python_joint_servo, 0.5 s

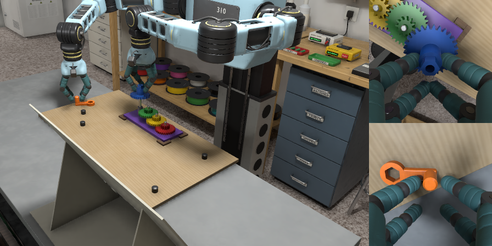R joints 83 63 -95 102 -95 80 -113, 468 -303 42, 0 0 -100, 88 -47 0, 20, tips 19 -17 131, 19 19 131, -19 19 131, -19 -18 131. L joints 91 3 -90 98 -88 90 37, 347 -84 120, -1 1 -100, 54 -84 -2, 18, tips 19 17 130, 19 -17 130, -19 -6 131, -19 5 131. Torso joints 731. Base. Camera 1020 806 608, -61 -62 -49, -73 68 4
right.servo_j([1.454, 1.108, -1.655, 1.785, -1.666, 1.400, -1.964])
right.gripper.move(0.020)
right.move_thumb(0.019, -0.017, 0.131)
right.move_index(0.019, 0.019, 0.131)
right.move_middle(-0.019, 0.019, 0.131)
right.move_ring(-0.019, -0.018, 0.131)
left.servo_j([1.591, 0.046, -1.579, 1.705, -1.541, 1.570, 0.654])
left.gripper.move(0.018)
left.move_thumb(0.019, 0.017, 0.130)
left.move_index(0.019, -0.017, 0.130)
left.move_middle(-0.019, -0.006, 0.131)
left.move_ring(-0.019, 0.005, 0.131)
torso.move(0.731)
base.move(0.000, 0.000, 0.000)

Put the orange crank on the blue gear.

right.servo_j([1.454, 1.109, -1.655, 1.786, -1.666, 1.399, -1.964])
right.gripper.move(0.011)
right.move_thumb(0.019, -0.012, 0.131)
right.move_index(0.019, 0.016, 0.130)
right.move_middle(-0.019, 0.009, 0.131)
right.move_ring(-0.019, -0.006, 0.131)
left.servo_j([1.546, 0.044, -1.634, 1.701, -1.592, 1.520, 0.654])
left.gripper.move(0.003)
left.move_thumb(0.019, 0.010, 0.128)
left.move_index(0.019, -0.006, 0.126)
left.move_middle(-0.019, 0.007, 0.125)
left.move_ring(-0.019, -0.009, 0.124)
